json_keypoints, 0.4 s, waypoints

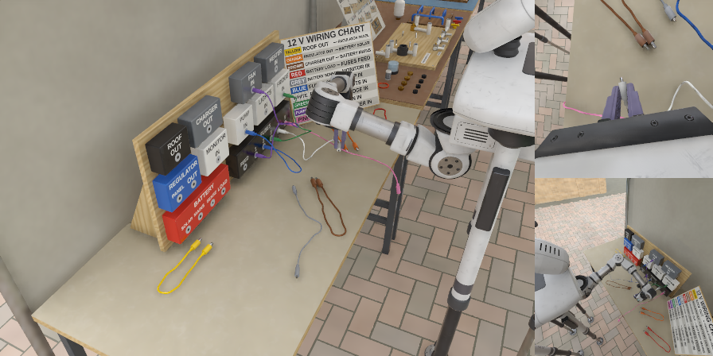R 619 -190 91, -15 47 -87, 95 30 0, 12. Base. Camera 145 1166 1051, 39 -69 -61, -88 -46 -4
{"arm": {"points": [637.1, -246.1, 195.7, 603.6, -194.7, 91.3, 634.6, -185.1, 91.2]}, "base": [0.0, 0.0, 0.000]}

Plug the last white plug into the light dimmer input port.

{"arm": {"points": [626.3, -240.4, 246.2, 625.8, -182.2, 140.7, 645.7, -185.6, 140.7]}}
